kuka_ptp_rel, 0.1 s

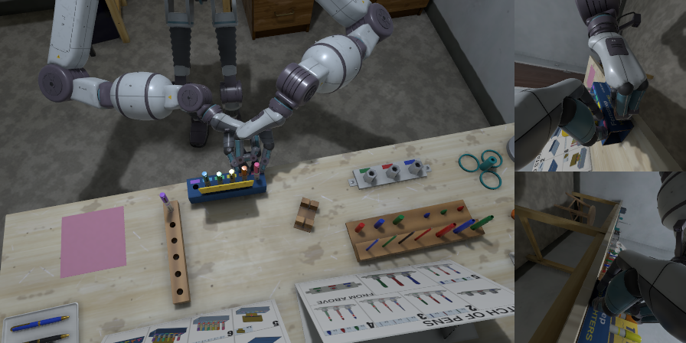R joints 68 26 -73 117 -7 -41 -23, 654 181 21, 93 14 -34, -13 99 3, 7, tips 22 39 154, 24 78 155, 8 54 93. L joints 48 52 -22 125 61 -54 -55, 676 206 74, 66 3 -75, -10 99 -5, 7, tips 20 -39 153, 23 -78 155, 9 -54 93. Torso joints 398. Base. Camera 1138 203 987, -44 1 -90, 1 100 1

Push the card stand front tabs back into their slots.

R: PTP_REL {A1 -0.64, A2 -0.56, A3 0.43, A4 -0.04, A5 -1.04, A6 -1.12, A7 0.32}
R: GRIP(7.8)
R: SET_thumb({thumb_x -0.9, thumb_y 0.0, thumb_z 0.7})
L: PTP_REL {A1 0.02, A2 -0.08, A3 -0.09, A4 -0.03, A5 -0.11, A6 -0.03, A7 0.03}
L: GRIP(13.2)
